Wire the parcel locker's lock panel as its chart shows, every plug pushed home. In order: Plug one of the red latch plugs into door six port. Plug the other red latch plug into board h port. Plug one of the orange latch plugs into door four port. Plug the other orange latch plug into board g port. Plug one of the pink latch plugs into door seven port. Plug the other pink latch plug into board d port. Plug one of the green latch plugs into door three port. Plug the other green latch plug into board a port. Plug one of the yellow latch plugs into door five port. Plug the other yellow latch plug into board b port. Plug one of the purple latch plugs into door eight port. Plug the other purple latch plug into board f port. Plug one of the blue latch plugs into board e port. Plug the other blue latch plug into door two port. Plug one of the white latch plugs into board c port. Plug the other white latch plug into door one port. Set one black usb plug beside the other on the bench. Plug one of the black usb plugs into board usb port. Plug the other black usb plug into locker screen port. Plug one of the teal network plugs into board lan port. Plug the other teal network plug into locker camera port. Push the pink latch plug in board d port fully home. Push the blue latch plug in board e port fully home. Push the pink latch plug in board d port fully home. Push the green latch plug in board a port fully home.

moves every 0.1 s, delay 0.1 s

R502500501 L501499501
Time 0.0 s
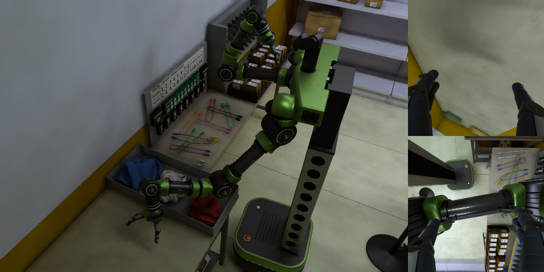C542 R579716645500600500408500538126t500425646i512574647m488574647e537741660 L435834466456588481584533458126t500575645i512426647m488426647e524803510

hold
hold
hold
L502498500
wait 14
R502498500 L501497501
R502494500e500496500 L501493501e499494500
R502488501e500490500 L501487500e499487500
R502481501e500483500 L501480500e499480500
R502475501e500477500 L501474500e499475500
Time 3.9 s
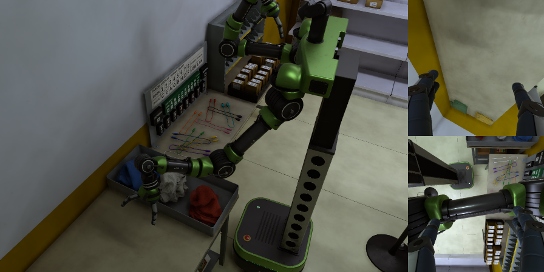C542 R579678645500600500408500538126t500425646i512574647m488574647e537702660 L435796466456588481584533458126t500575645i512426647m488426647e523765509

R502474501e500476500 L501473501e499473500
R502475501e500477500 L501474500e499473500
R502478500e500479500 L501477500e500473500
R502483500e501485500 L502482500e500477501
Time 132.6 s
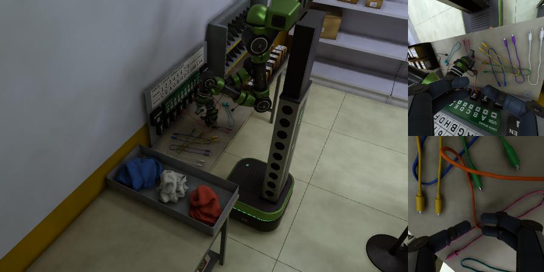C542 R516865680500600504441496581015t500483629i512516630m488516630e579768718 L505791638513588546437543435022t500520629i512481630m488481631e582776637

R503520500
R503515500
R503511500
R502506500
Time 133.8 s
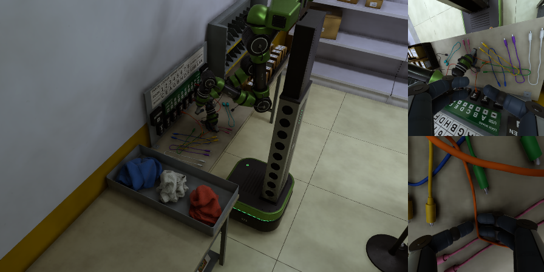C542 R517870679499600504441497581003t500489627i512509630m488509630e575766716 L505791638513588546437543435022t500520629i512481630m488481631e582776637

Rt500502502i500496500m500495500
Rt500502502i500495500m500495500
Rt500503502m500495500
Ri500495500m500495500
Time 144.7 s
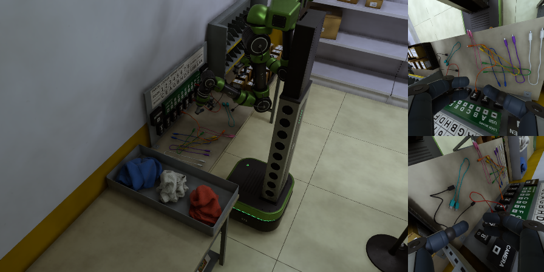C542 R557815755444569454438429467022t500480629i512519631m488519631e636774712 L505791639513588545437543435022t500520629i512481630m488481631e582776637

R505513431488521489500
R515506430491518488500
R507511433493518486500
R492520437494519483500
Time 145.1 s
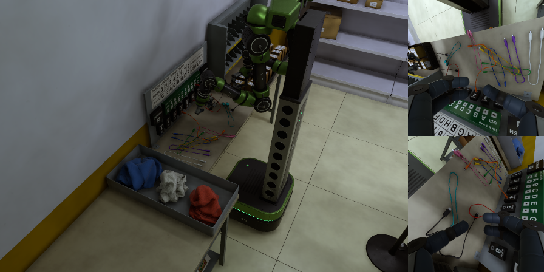C542 R558820732444572459423436491022t500480629i512519631m488519631e651770713 L505791638513588546437543435022t500520629i512481630m488481631e582776637

R479529438496521480500
R472533437499523477500
R469536434503524475500
R468536431506526474500
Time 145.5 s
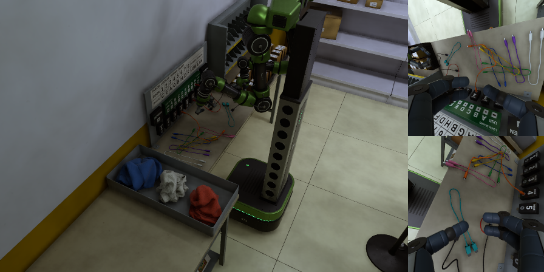C542 R550831713454584472411457514022t500480629i512519631m488519631e646774731 L505791639513588545437543435022t500520629i512481630m488481631e582776637

R468536429510526473500
R468535428513526472500
R470532433515523473500
R473528440516519475500
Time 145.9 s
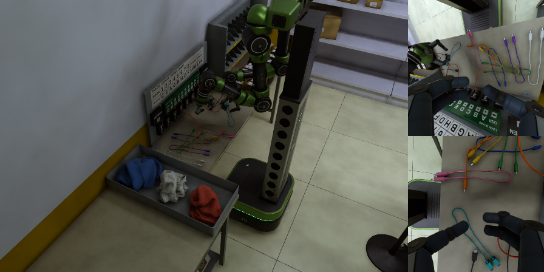C542 R539845689481598498409483539022t500480629i512519631m488519631e617778731 L505791638513588545437543435022t500520629i512481630m488481631e582776637

R478522452514514478500
R483516463512510481500
R490509477508506487500
R495504488
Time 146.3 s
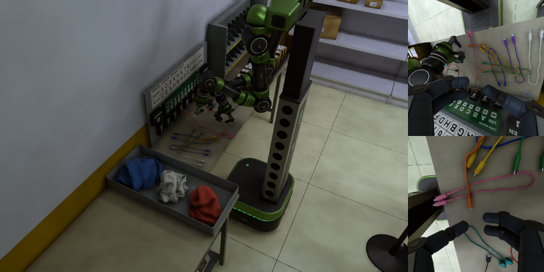C542 R534850678501599512412495547022t500480629i512519631m488519631e593774718 L504791638513588545437543435022t500520629i512481630m488481631e582776637

hold
hold
hold
hold
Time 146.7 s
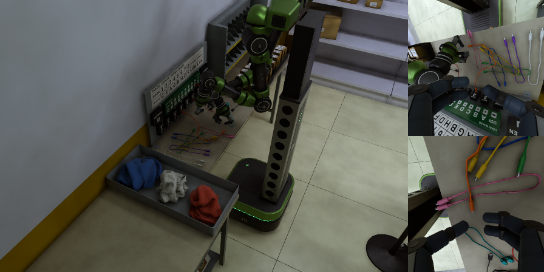C542 R534851677503599513412496548022t500480629i512519631m488519631e591773717 L505791638513588546437543435022t500520629i512481630m488481631e583776637

R500508500
R500517500499500501500
R500523500
R500523500
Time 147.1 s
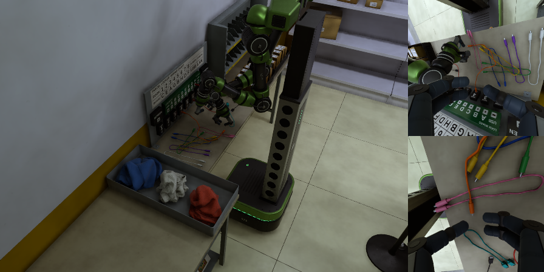C542 R534855677503599512412496548022t500480629i512519631m488519631e590772716 L504791638513588546437543435022t500520629i512481630m488481631e582776637

R501516500500500500500
hold
hold
hold
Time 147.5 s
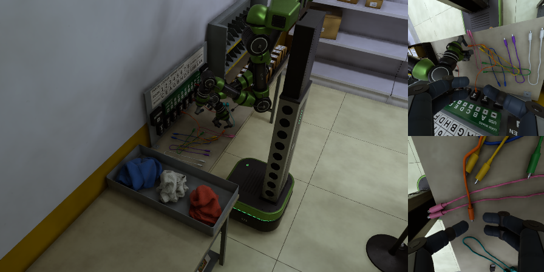C542 R534859677503599512412497548022t500480629i512519631m488519631e588772716 L504791638513588546437543435022t500520629i512481630m488481631e582776637

hold
R502508500
R502516500
R502522500
R502523500
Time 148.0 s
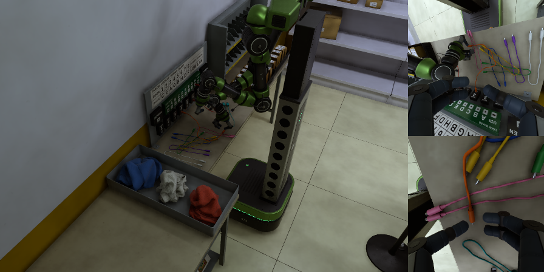C542 R534863676503599512412497548022t500480629i512519631m488519631e586771715 L504791638513588546437543435022t500520629i512481630m488481631e582776637

R503521501499500501500
R502517500
R502512501
R502507500
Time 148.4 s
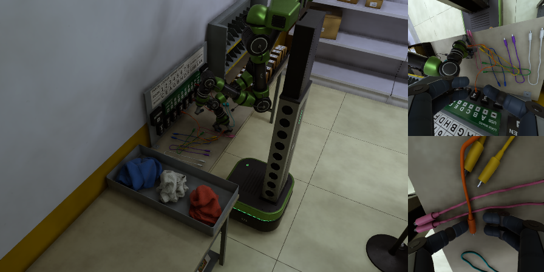C542 R534869676502599511412497548022t500480628i512519631m488519631e583770713 L505791638513588546437543435022t500520629i512481630m488481631e582776637

R505505498
R508504497t500499502
hold
R505504499t500501503i500496501m500496500
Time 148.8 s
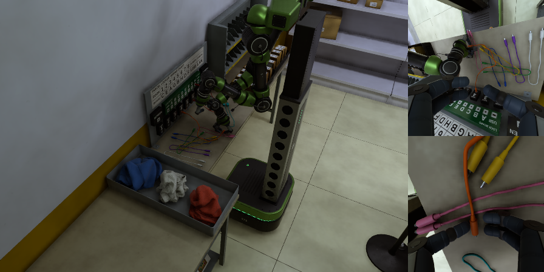C542 R535869676502599511412496548019t500483627i512519630m488519631e584770713 L504791639513588546437543435022t500520629i512481630m488481631e582776637

Rt500502503m500495500
Rt500501502i500496501
Rt500500501i500499500m500498499
Rt500505498i500496498m500495497
